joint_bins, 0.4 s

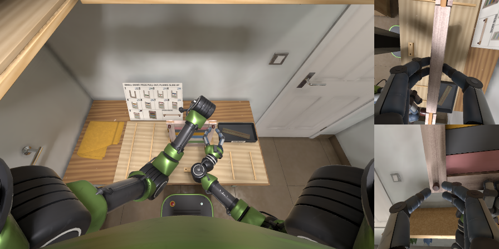R joints -45 -20 99 -90 -88 11, 467 -140 324, 100 -6 -1, 6 100 0, 20, tips 0 -20 146, 12 18 146, -12 18 146. L joints -37 16 98 -29 -88 -152, 513 -22 330, -5 19 -98, 100 1 -5, 16, tips 0 16 144, 12 -17 146, -12 -17 145. Torso joints 834. Base. Head 0 60. Camera 98 -2 1042, 50 0 -87, 0 -100 0

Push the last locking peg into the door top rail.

123 120 135 129 124 129 53 128 124 128 128 130 128 128 132 128 128 128 128 128 128 128 3 128 141 134 128 118 132 128 120 131 128 128 128 128 128 128
